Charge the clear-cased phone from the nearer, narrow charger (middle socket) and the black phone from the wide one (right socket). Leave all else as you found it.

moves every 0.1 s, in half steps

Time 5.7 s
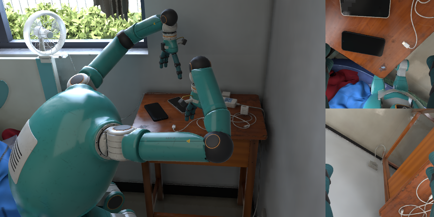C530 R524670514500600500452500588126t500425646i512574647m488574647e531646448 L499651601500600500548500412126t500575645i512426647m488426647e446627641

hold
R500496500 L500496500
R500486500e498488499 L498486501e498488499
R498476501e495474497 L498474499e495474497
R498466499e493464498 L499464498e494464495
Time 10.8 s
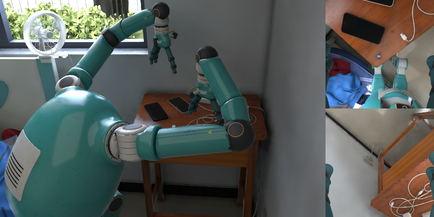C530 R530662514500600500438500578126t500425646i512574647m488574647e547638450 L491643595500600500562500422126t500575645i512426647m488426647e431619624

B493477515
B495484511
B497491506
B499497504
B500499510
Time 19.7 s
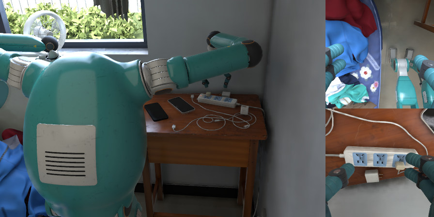C530 R551676610506598517405500531069t500456645i512542646m488542646e567608529 L371672596500600500599500489095t500557646i512444646m488444646e305599565

hold
hold
hold
hold
R518516532498498501500
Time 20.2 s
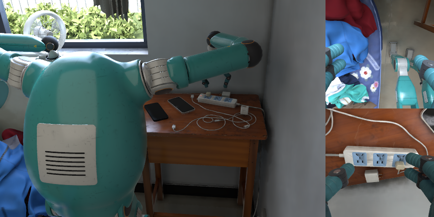C530 R551676611506598517405500531069t500456645i512542646m488542646e567608529 L371672596500600500599500489095t500557646i512444646m488444646e305599565

R538530562498496501500
R544536570496496501500
R544534570496496501500
R542534569498494501500
R538536564
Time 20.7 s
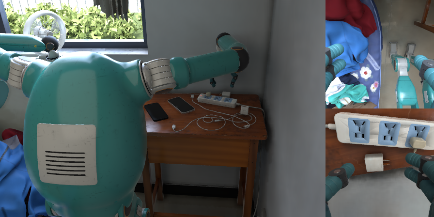C530 R563685630503599514404499527069t500456645i512543646m488542646e560620546 L371672596500600500599500489095t500557646i512444646m488444646e305599565

R528538552499498498500
R516540539499498498500
R507538531
R503536524
R502522512
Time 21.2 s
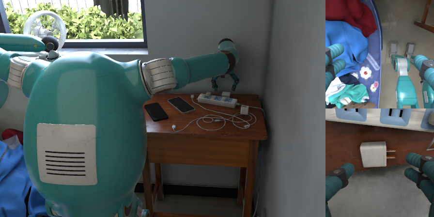C530 R566696640503599513403500526069t500456645i512543646m488542646e551627559 L371672596500600500599500489095t500557646i512444646m488444646e305599565

R501508504
hold
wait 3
R502500499
hold
hold
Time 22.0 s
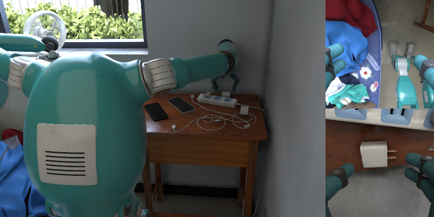C530 R566696640504599513403500526069t500456645i512543646m488543646e550628559 L371672596500600500599500489095t500557646i512444646m488444646e305599565

hold
R502516499
R501532498
R499538496
R499534496500498500500
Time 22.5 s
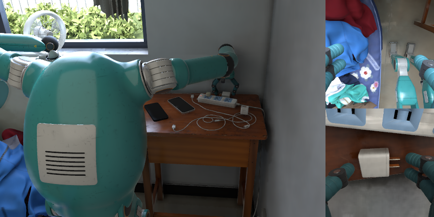C530 R566701639504599513403500526069t500456645i512543646m488542646e549631559 L371672596500600500599500489095t500557646i512444646m488444646e305599565

R499520498
hold
hold
Rt500504500i500496500m500496500
Rt500512500i500488500m500488500
Rt500512500i500488500m500488500
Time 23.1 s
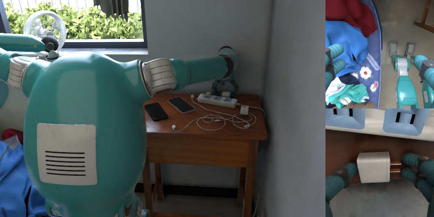C530 R566704639503599513403500525056t500463645i512536646m488536646e549632559 L371672596500600500599500489095t500557646i512444646m488444646e305599565

Rt500512500i500488500m500488500
Rt500505500m500496500
Rt500506498i500497499m500496499
Rt500512497i500492498m500492498
Rt500517495i500489497m500488497
Rt500516496
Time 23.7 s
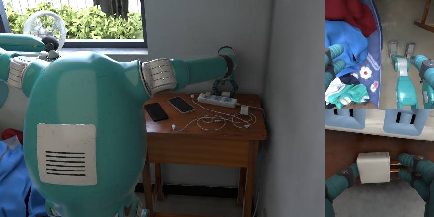C530 R566704639503599513403500525048t500467645i512532646m488532646e549632559 L371672596500600500599500489095t500557646i512444646m488444646e305599565

Rt500517496i500487497m500487497
hold
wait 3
R499472498
R500446494500504500500e519466486
R501446477500514500500e532462469
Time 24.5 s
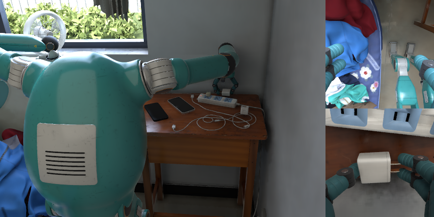C530 R566698638504599514404500526047t500468645i512532646m488532646e551628558 L371672597500600500599500489095t500557646i512444646m488444646e305598565

R499466456500526500500
R500486437500536500500
R502494430500540500500
R502504439499534502500
R501508456499522502500
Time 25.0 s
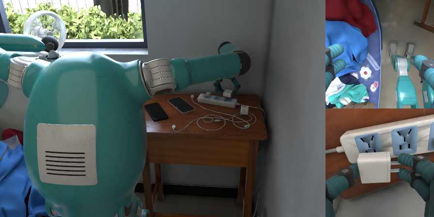C530 R567694623508599512416500554047t500468645i512532646m488532646e562622542 L371672596500600500599500489095t500557646i512444646m488444646e305599565

R498514473500512500500
R498516486500504500500
R500512494
Rt500512497i500490498m500490498
Rt500504500i500497500m500497500
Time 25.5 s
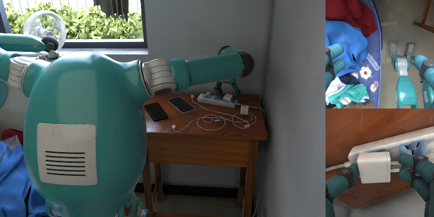C530 R567697619508599511419500559047t500468645i512532646m488532646e563622539 L371672596500600500599500489095t500557646i512444646m488444646e305599565

Rt500499500i500501500m500501500
Rt500498500i500502500m500502500
Rt500497500i500503500m500503500
Rt500497500i500504500m500504500
Rt500492500i500508500m500508500
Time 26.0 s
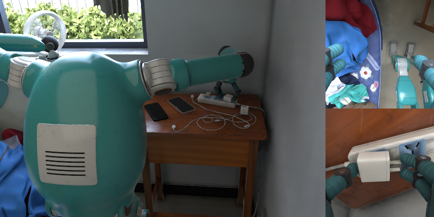C530 R567697619508599511419500559055t500464645i512536646m488535646e563622539 L371672596500600500599500489095t500557646i512444646m488444646e305599565

Ri500506500
Rt500495500
hold
Ri500501500
hold
R500496500
R500474500500498500500
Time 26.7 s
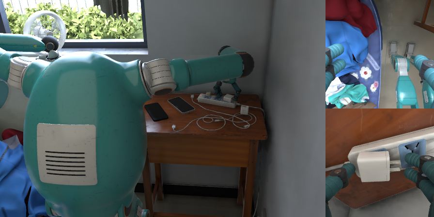C530 R567697619508599511419500559068t500457645i512542646m488542646e563622539 L371672596500600500599500489095t500557646i512444646m488444646e305599565

R502454499500492500500t500504500i500496500m500496500
R504460499502472501500t500505500i500495500m500495500
R507478496504448501500t500505500i500495500m500495500
R508492493507430502500i500498500m500498500
R510500493509420502500t500508499i500494499m500494499e509488474
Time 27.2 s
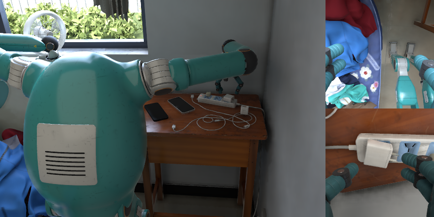C530 R568689618502599517403498526058t500462645i512537646m488537647e565618535 L371672596500600500599500489095t500557646i512444646m488444646e305599565

R510504493509416502500t500503500i500498500m500498500
R511504495509414502500t500499500i500500501
R511506495509414502500i500502501m500501501
R511506495509414502500i500501500
R511506495508414500500
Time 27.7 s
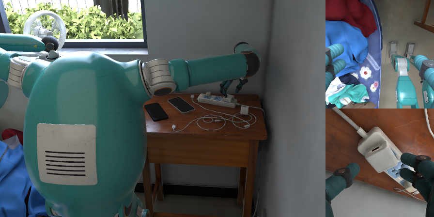C530 R570690616485597520415498447056t500463645i512536647m488536647e566619532 L371672596500600500599500489095t500557646i512444646m488444646e305599565

R509504495508420500500
R505502496504450501500
R502500499502482501500
hold
hold
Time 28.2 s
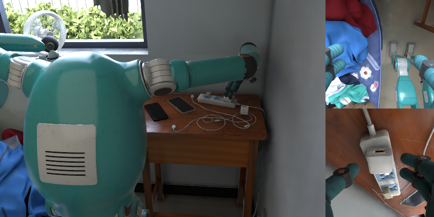C530 R571690616477596516441500419056t500463645i512536647m488536647e565622535 L371672596500600500599500489095t500557646i512444646m488444646e305599565

R497514503499500498500
R493526504499498498500
R493532504
R495528506500498500500e495508510
R497516503
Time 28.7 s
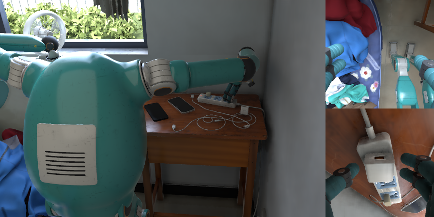C530 R570696617477596516442500418056t500463645i512536647m488536647e564625537 L371672596500600500599500489095t500557646i512444646m488444646e305599565

R498504501
hold
R500500500
Rt500504500i500496500m500495500
Rt500505500i500495500
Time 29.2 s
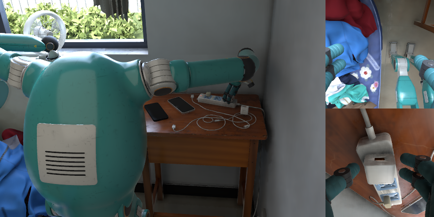C530 R570697617478596516443500418052t500465645i512534647m488534647e564625537 L371672596500600500599500489095t500557646i512444646m488444646e305599565

Ri500495500m500495499
Rt500505500i500495500m500494499
Rt500505500i500495500m500495500
Rt500505500i500495500m500496500
Rt500505500i500495500m500496500
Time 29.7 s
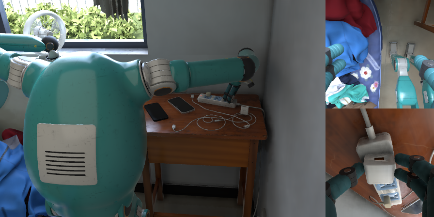C530 R570697617478596516443500418038t500472645i512527647m488527646e564625537 L371672596500600500599500489095t500557646i512444646m488444646e305599565

Rt500505500i500495500m500495500
Rt500504499i500497499m500497499
Rt500515495i500489497m500489497
Rt500525490i500481494m500481494
Rt500528488i500478492m500478492
Rt500528488i500477492m500477492
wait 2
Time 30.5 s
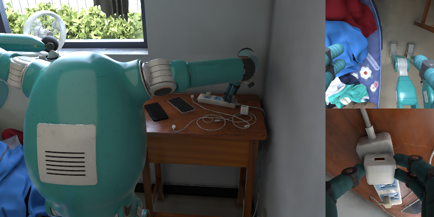C530 R570697617478596516443500418034t500475645i512526646m488525646e564625537 L371672596500600500599500489095t500557646i512444646m488444646e305599565

R500474500501498498500
R498450501502494491500
R496454501507480475500
R494474500511468459500
R495486497512460450500
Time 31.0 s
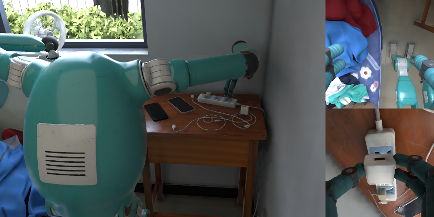C530 R569689617489598518453511413034t500475645i512526646m488525646e566618533 L371672596500600500599500489095t500557646i512444646m488444646e305599565

R495490497515456447500
R493492498515456445500
R493494498515456445500
R494492500515456445500
R495492497515456445500
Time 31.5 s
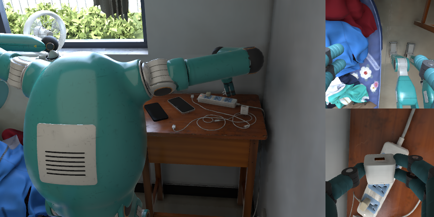C530 R569686617531587538510536407034t500475645i512526646m488525646e568613526 L371672596500600500599500489095t500557646i512444646m488444646e305599565

R495494497515456445500
R498494499517456445500
R498494499517456445500
R498494499517456445500
R499492498517456445500
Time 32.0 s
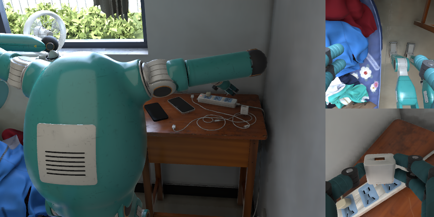C530 R568684617548561564560531426034t500475645i512526646m488525646e569613520 L371672596500600500599500489095t500557646i512444646m488444646e305599565

R499494498515456445500
R498496499514458450500
R498502501514464456500
R499512504510476470500
R502522506504490486500
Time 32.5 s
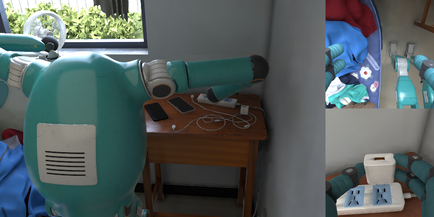C530 R567684617539529587591502458034t500475645i512526646m488525646e570617516 L371672596500600500599500489095t500557646i512444646m488444646e305599565

R502526508
R500524508
R502516506
hold
R500500500
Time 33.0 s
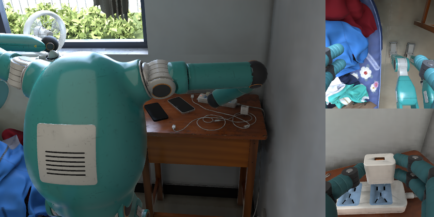C530 R568689619539528588591500459034t500475645i512526646m488525646e570622518 L371672596500600500599500489095t500557646i512444646m488444646e305599565

hold
hold
R499504498
R498508499
R498510499
R499508498
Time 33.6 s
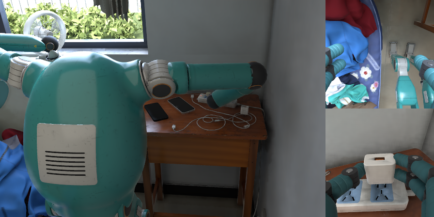C530 R567690618539528588591500459034t500475645i512526646m488525646e570623518 L371672596500600500599500489095t500557646i512444646m488444646e305599565

R499504498
hold
hold
R500504500
R500508500
R500508500
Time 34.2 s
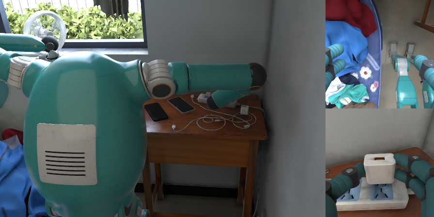C530 R567691618539528588591500459034t500475645i512526646m488525646e569625518 L371672596500600500599500489095t500557646i512444646m488444646e305599565

R500506500
R500504500
hold
hold
hold
R500506500
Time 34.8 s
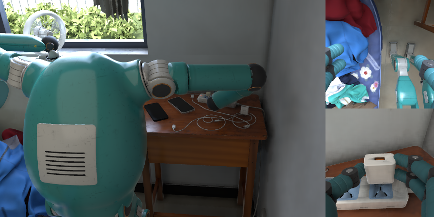C530 R567692618539528588591500459034t500475645i512526646m488525646e569625518 L371672596500600500599500489095t500557646i512444646m488444646e305599565

R500512500
R500516500t500527489i500477492
R499520498
R499522498
R499522498
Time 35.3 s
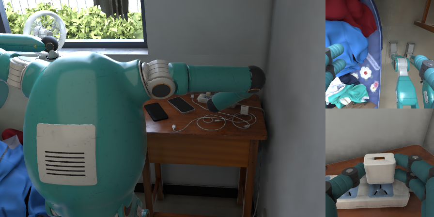C530 R567694618539526588591500459034t500475644i512526646m488525646e569627518 L371672596500600500599500489095t500557646i512444646m488444646e305599565

hold
hold
hold
R500508500
R503500503t500520493i500482495m500482495
R503500503t500507499i500494499m500494499
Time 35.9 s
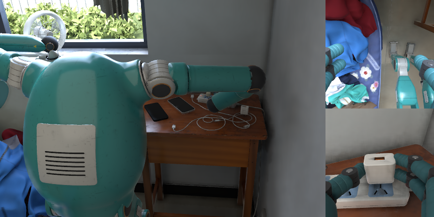C530 R568694619539527588591500459034t500475645i512526646m488525646e569627518 L371672596500600500599500489095t500557646i512444646m488444646e305599565

Rt500499500i500501500m500501500
Rt500498500i500502500m500502500
Rt500497500i500503500m500503500
Rt500497500i500504500m500504500
Rt500494500i500506500m500506500
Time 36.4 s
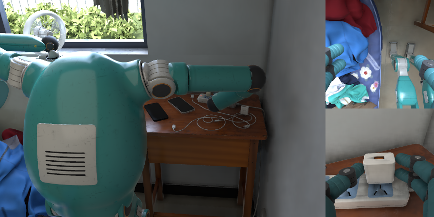C530 R568694619539528588591500459043t500470645i512530647m488530647e569627518 L371672596500600500599500489095t500557646i512444646m488444646e305599565

hold
hold
hold
R500496500
R499476496
R498456494t500503500i500496500m500496500
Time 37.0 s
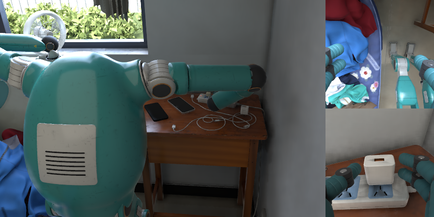C530 R568692618539528588591500459051t500466645i512534647m488533646e569625518 L371672596500600500599500489095t500557646i512444646m488444646e305599565

R499458496497510509500t500504500i500495500m500495500
R498468501492522521500t500504500i500495500
R499480504487534533500t500504500i500495500m500495500
R500488506484542543500t500504500i500495500m500495500
R500492506481546548500t500504500i500495500m500495500e493482533
